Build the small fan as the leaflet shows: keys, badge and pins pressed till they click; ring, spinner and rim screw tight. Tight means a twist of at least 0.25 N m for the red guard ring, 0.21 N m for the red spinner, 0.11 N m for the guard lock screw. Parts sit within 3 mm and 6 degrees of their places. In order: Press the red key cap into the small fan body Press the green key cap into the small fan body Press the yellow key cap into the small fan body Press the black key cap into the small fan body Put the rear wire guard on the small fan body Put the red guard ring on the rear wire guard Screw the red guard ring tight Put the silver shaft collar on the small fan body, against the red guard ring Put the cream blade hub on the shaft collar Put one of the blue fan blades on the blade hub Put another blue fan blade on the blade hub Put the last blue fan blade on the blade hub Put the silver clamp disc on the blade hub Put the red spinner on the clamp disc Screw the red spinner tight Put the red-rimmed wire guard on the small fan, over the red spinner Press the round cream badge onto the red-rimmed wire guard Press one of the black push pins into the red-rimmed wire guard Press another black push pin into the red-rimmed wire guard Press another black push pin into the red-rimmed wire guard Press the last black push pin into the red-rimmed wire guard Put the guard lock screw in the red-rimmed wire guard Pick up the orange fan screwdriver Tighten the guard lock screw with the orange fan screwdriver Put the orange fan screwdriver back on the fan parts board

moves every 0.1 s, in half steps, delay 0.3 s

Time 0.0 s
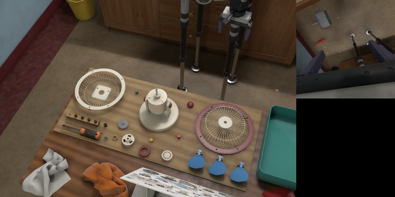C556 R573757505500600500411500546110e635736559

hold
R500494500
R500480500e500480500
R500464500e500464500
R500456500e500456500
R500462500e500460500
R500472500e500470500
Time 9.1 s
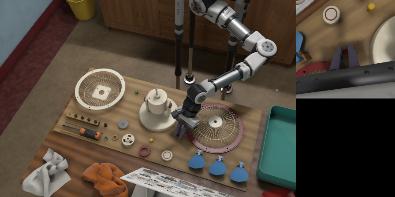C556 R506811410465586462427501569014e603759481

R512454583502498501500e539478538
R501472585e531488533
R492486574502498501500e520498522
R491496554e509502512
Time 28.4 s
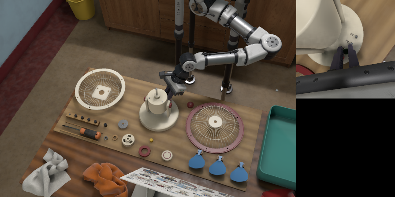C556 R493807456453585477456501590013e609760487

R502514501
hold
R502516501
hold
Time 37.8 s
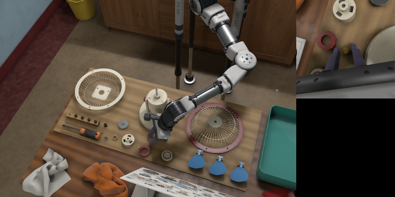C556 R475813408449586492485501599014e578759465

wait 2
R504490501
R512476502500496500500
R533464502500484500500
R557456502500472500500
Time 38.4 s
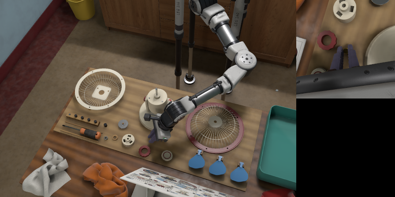C556 R475812408449586492485501599013e579759465

R578446503500458500500e571460533
R592442506500446500500e578452542
R596444518500440500500e579454551
R591450536502436501500e574460555
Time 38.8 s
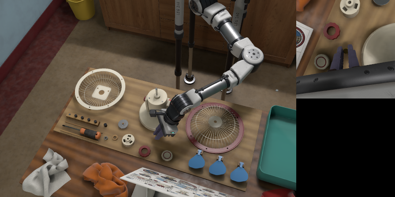C556 R486803408452586482466501594013e589753469

R571466567502434501500e564468553
R551482593500434500500e545476544
R534494611500436500500e529484530
R524498615503438499500e511490510
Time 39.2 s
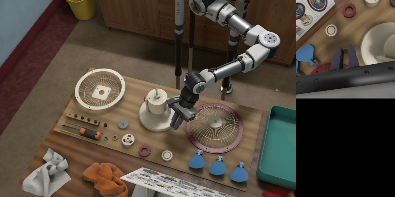C556 R506792419467586460423500564013e605745481

R514500614503438499500e487494484
R499492608503436499500e459492455
R470476593503434499500e408484415
R443456575501432498500e357432392
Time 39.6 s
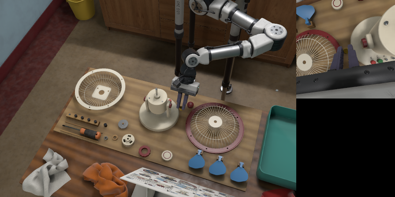C556 R511791440485586450404500528013e609742484

R424454557501436498500e334394401
R418456542501444498500e335378433
R431474530501456498500e366404464
R448500519500468500500e402440483
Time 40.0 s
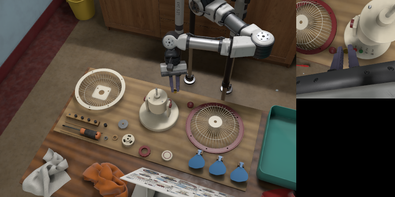C556 R501784456510586449402500481013e583730465

R470538506501482503500e445490488
R487568495e474526488
R495582490e490542488
R498580489500500500500e487544489
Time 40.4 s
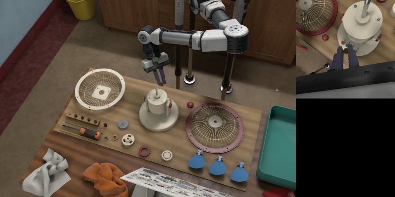C556 R490784461523586454410501457013e561717460

R499562491e493534491
R500540494
R499518497
hold
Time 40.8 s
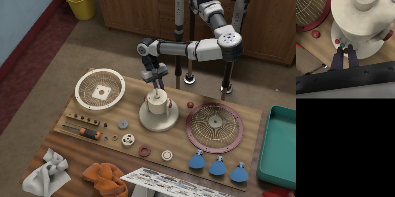C556 R489800458523586454410501456013e558725458

hold
hold
R502502501
R501508498
R501514498
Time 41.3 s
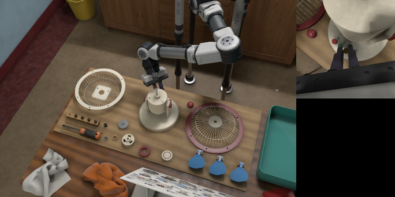C556 R489802458523586454410500457013e558727458

R500514500
R500514500
R500514500
R499514502
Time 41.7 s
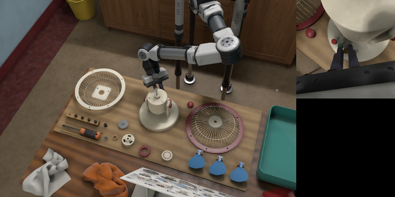C556 R489804458523586454410501457013e558728457

R499510502
R501512503
R502514501
hold
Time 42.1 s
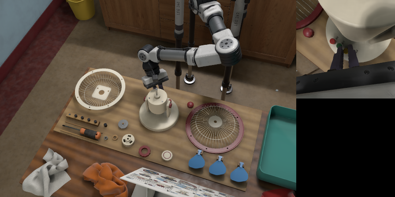C556 R489806458523585453410500456013e557729457

R501514503
hold
R501516503
hold
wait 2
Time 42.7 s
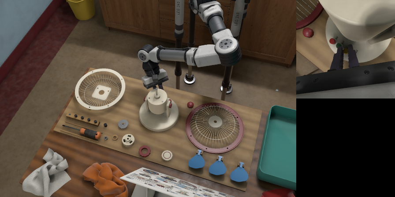C556 R489806458523585452410500456013e557730457

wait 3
R498502499500500500514
R498502499500500500508
hold
hold
R501500498
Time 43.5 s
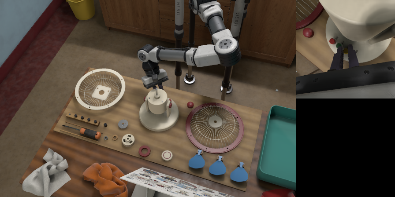C556 R489806458523585452410500456013e557730457

hold
R499496504502500501500
R498490510504500501500
R489480513
